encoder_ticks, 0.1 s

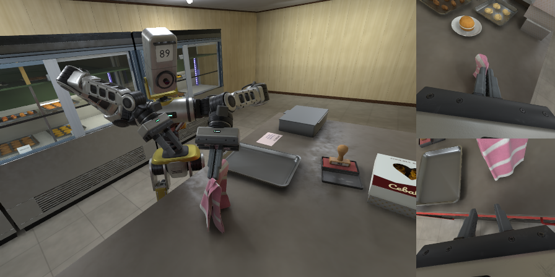R joints 141 15 -122 100 -48 33 8, 452 75 129, 35 56 -75, 85 -52 0, 36. L joints 116 43 -103 85 -95 49 30, 643 186 150, 76 -26 -60, -32 -95 0, 3. Torso joints 465. Camera 1039 165 445, -90 4 -44, 8 99 -8
3655,2224,663,3189,1505,2420,2142,36,3373,2539,881,3017,965,2607,2391,3,465

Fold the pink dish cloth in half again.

3655,2224,663,3189,1505,2420,2142,36,3334,2571,879,2998,971,2571,2337,0,465
